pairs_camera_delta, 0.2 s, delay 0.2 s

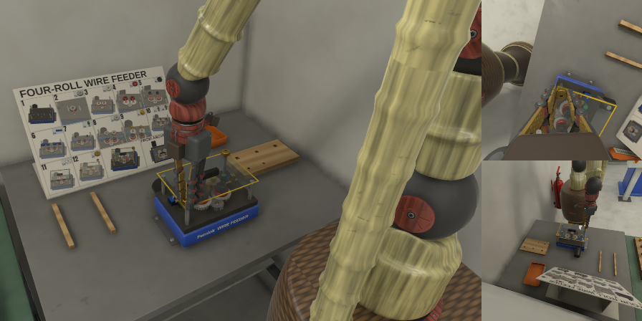R -123 80 880, -8 82 57, -83 -37 41, 23. Base. Camera 726, 8 -82 -57

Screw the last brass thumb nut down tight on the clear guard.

position x=+1 y=+0 z=+0 rotation rx=-4.0 ry=+40.0 rz=+27.6 grip=-10 | base forward=+0 left=+0 turn_left=+0.0
